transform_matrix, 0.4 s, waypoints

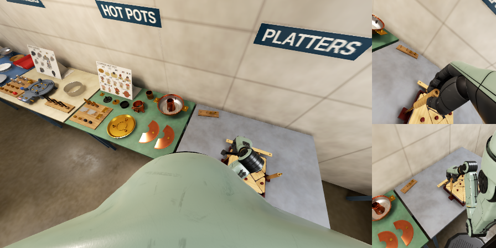R 360 -291 1101, 3 -2 -100, 91 -42 4, 9, tips 20 40 148, 32 68 150, 8 69 149, -13 52 68. Base. Camera 99 -1 1804, 54 -1 -84, -1 -100 0
matrix: 0.422 0.906 0.031 0.360 0.907 -0.421 -0.023 -0.291 -0.008 0.038 -0.999 1.101; gripper: 0.009; thumb: 0.020 0.040 0.148; index: 0.032 0.068 0.150; middle: 0.008 0.069 0.149; ring: -0.013 0.052 0.068
base: 0.000 0.000 0.000

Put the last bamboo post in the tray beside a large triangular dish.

matrix: 0.422 0.906 0.031 0.361 0.907 -0.421 -0.023 -0.291 -0.008 0.038 -0.999 1.006; gripper: 0.000; thumb: 0.026 0.065 0.139; index: 0.028 0.052 0.143; middle: 0.008 0.060 0.145; ring: -0.013 0.051 0.068
base: 0.000 0.000 0.001
